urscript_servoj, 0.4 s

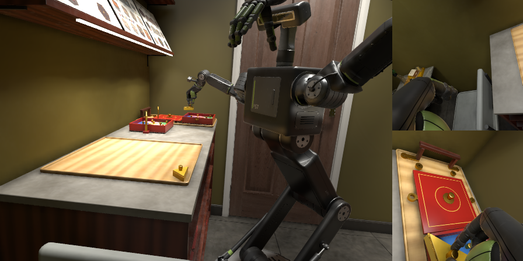R joints 114 128 -85 88 56 -79 26, 98 -784 1004, 0 -1 -100, 29 -96 1, 3, tips 17 34 124, 17 57 126, 7 45 63, -10 43 56, -22 42 51. L joints 7 130 38 113 122 -78 43, 340 253 1276, 0 0 -100, -100 0 0, 96, tips 15 12 123, 21 -106 124, 4 -106 125, -13 -107 122, -28 -104 102. Torso joints 406. Base. Camera 705 789 1196, -38 -90 -22, -93 38 4
servoj([1.9962, 2.2388, -1.4861, 1.5283, 0.9730, -1.3858, 0.4614]) # right
rq_move(248) # right
set_thumb([0.017, 0.034, 0.124]) # right
set_index([0.017, 0.057, 0.126]) # right
set_middle([0.007, 0.045, 0.063]) # right
set_ring([-0.010, 0.043, 0.056]) # right
set_little([-0.022, 0.042, 0.051]) # right
servoj([0.1248, 2.2690, 0.6604, 1.9806, 2.1284, -1.3599, 0.7525]) # left
rq_move(0) # left
set_thumb([0.015, 0.012, 0.123]) # left
set_index([0.021, -0.106, 0.124]) # left
set_middle([0.004, -0.106, 0.125]) # left
set_ring([-0.013, -0.107, 0.122]) # left
set_little([-0.028, -0.104, 0.102]) # left
set_torso([0.406])
set_base([0.000, 0.000, 0.0000])

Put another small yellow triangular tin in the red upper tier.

servoj([1.9737, 2.1905, -1.4683, 1.4124, 0.8447, -1.4322, 0.6553]) # right
rq_move(255) # right
set_thumb([0.018, 0.044, 0.121]) # right
set_index([0.018, 0.048, 0.122]) # right
set_ring([-0.011, 0.043, 0.055]) # right
servoj([0.1236, 2.2731, 0.6638, 1.9702, 2.1334, -1.3651, 0.7468]) # left
set_torso([0.403])
set_base([0.000, 0.000, 0.0002])
